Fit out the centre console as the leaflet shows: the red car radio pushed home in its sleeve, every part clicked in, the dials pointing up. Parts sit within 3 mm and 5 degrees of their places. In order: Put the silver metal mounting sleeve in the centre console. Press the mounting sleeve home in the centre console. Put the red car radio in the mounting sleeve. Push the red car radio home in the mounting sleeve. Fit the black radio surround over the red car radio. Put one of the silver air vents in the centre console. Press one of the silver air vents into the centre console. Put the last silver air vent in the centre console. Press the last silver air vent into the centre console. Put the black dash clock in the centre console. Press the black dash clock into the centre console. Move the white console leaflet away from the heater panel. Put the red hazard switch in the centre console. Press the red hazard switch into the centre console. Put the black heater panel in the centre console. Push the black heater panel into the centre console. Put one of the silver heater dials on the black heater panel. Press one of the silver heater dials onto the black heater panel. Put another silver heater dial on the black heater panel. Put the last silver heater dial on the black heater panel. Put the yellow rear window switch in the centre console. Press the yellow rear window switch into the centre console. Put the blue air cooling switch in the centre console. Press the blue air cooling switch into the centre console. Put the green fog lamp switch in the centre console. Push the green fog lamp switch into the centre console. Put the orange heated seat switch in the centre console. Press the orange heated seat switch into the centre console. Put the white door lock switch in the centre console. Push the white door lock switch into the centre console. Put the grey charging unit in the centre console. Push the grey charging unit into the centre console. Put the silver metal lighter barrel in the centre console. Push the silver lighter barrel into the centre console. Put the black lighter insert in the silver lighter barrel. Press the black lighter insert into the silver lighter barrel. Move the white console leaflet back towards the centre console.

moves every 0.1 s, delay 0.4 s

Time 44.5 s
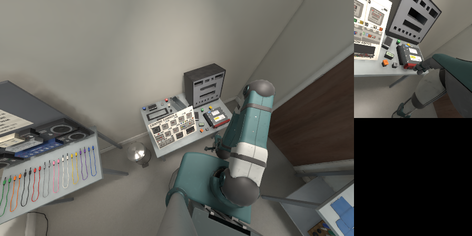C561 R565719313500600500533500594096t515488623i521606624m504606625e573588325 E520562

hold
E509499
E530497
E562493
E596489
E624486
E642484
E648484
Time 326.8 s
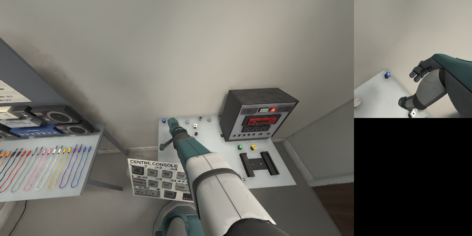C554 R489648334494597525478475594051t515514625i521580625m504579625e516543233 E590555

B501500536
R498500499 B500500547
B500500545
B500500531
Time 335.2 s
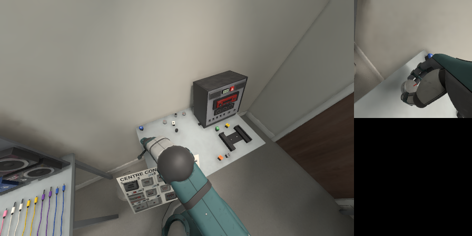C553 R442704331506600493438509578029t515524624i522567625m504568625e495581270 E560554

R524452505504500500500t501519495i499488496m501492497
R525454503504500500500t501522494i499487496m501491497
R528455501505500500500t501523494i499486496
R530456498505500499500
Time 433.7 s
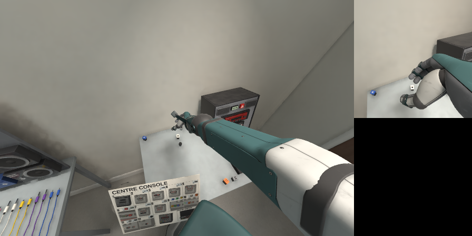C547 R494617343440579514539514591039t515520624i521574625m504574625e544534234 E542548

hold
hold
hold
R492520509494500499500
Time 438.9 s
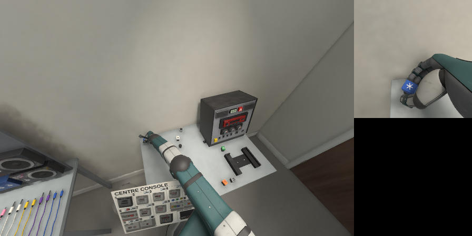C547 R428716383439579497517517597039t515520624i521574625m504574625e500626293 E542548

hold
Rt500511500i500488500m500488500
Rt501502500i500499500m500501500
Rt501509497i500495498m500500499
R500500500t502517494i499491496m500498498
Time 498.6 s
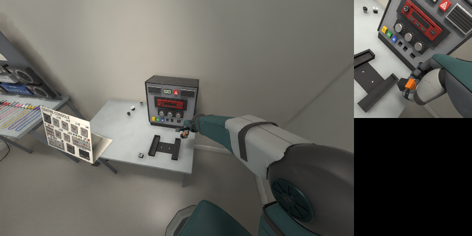C547 R508647349485598487497512599018t515531624i521564625m504565625e539540258 E542548

B496500492
B493500485
B490500479
Rt501518494m500492497 B487500472
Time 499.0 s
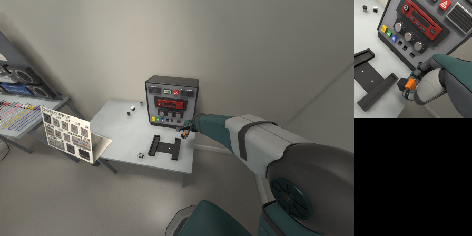C547 R508647349486598486497513599018t515531624i521564625m504565625e539540258 E542548

B484500467
R501500500 B481501461
B478501455
B476501451
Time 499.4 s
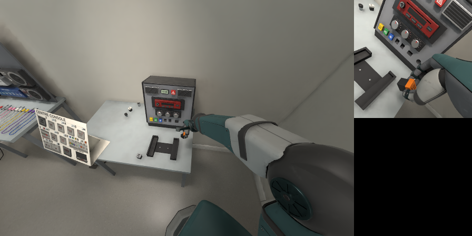C547 R508647349486598486497513599018t515531624i521564625m504565625e538540258 E542548

B473501447
B471502441
B469502436
R501499500 B467502433
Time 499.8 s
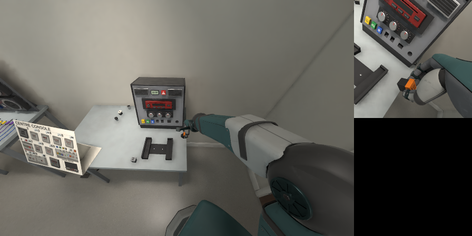C547 R508647349486598486497513599018t515531624i521564625m504565625e538540258 E542548

B465502429
B463503424
R501500500 B462503422
B461503420
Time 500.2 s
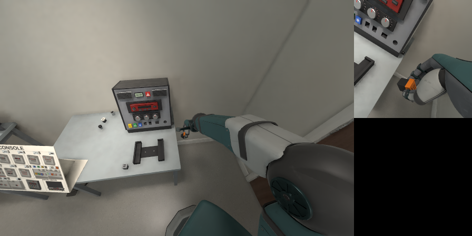C547 R508647349486598486497513599018t515531624i521564625m504565625e538540258 E542548

B460503418
B458503416
B458504415
B458504413
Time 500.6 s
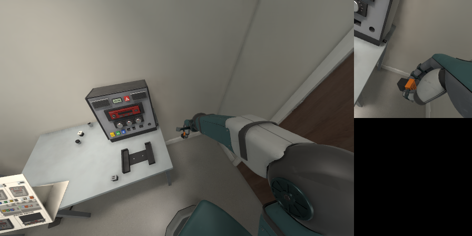C547 R508647349486598486497513599018t515531624i521564625m504565625e538540258 E542548

R501500500 B458504413
B457504415
B457504414
B458504416
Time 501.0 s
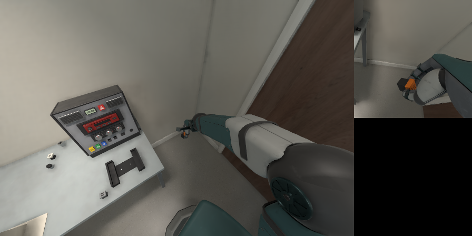C547 R508647349486598487497513599018t515531624i521564625m504565625e539540259 E542548

B459504416
B460504418
B460504420
R500500500 B462503424
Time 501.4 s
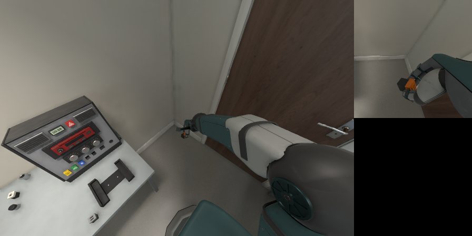C547 R508647349486598487497513599018t515531624i521564625m504565625e539540259 E542548

Rt500518494 B463503427
B465503429
B467503432
R500500500 B469503437
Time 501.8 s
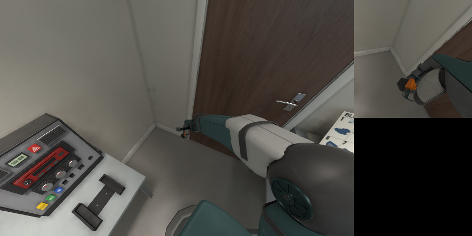C547 R508647349486598487497513599018t515531624i521564625m504565625e539540258 E542548

B471502442
B473502447
R500500500 B476502452
B478502457
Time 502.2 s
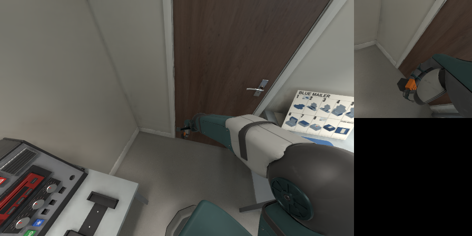C547 R508647349486598487497513599018t514531624i521564625m504565625e539540258 E542548

B481502463
B484501468
R500500500 B487501475
B489501479
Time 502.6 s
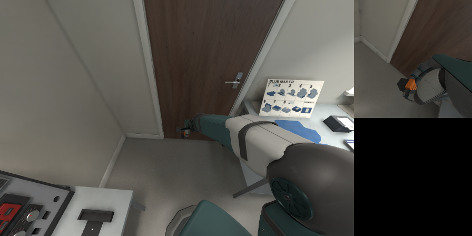C547 R508647349486598487497513599018t514531624i521564625m504565625e539540258 E542548

B492501484
R499499500 B495501489
hold
R500500500 B496501502
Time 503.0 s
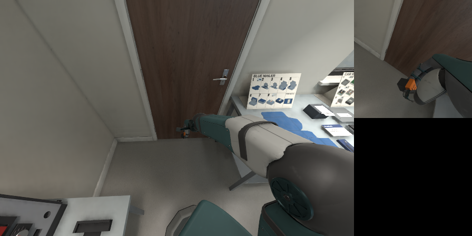C547 R508647349486598487497513599018t514531624i521564625m504565625e539540258 E542548

B488501512
B478501526
R498499498 B469500542
R498499499 B462499556
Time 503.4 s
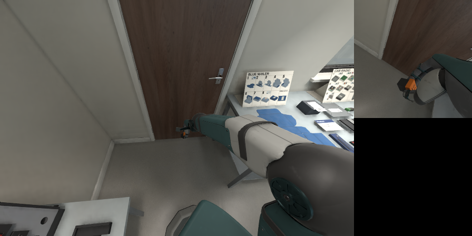C547 R508647349486598486497513599018t514531624i521564625m504565625e539540258 E542548

B454497565
B447496573
R499500498 B441495579
R499500498501499500500 B437494582
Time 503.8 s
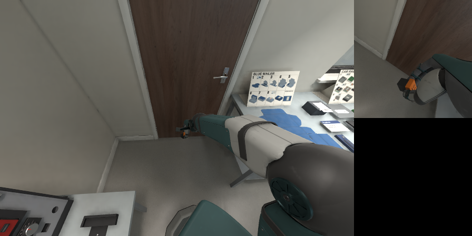C547 R508647349486598486497513599018t514531624i521564625m504565625e538540258 E542548

B432493585
B430493586
R500499499500500500500 B428493586
Ri500489497m500491496 B429493584
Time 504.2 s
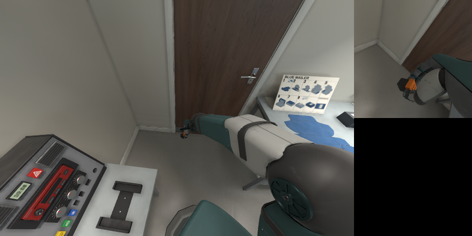C547 R507647349486598486497513599018t514531624i521564625m504565625e539540258 E542548

B430493582
B432493578
B435494572
R501499500 B441494564
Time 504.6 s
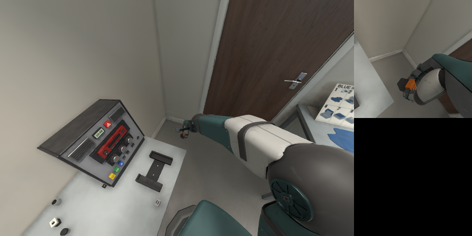C547 R507647349486598487496513599018t514531624i521564625m504565625e539540258 E542548

B447495558
B454496549
B462497540
R501500500 B470497531
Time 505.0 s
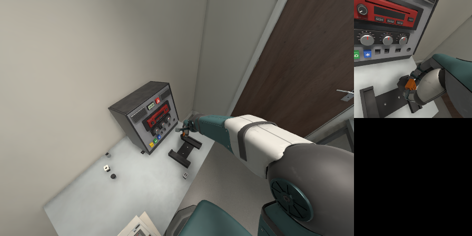C547 R508647349486598487496513599018t514531624i521563625m503565625e539540258 E542548

B479498521
R502500501 B487498510
hold
hold
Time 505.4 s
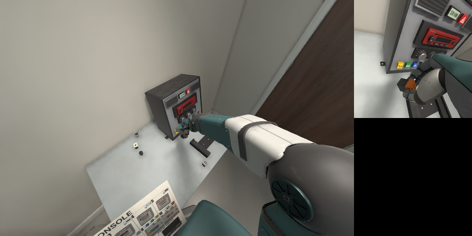C547 R508647349486598487496513599018t514531624i521563625m503565625e539540259 E542548

hold
hold
hold
hold
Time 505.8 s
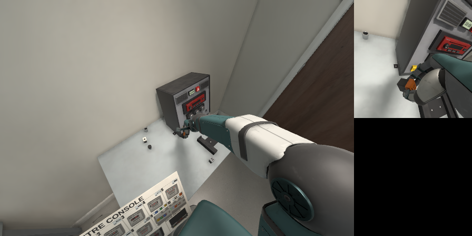C547 R508647349486598487496513599018t514531624i521563625m503565625e539540258 E542548

hold
hold
hold
hold
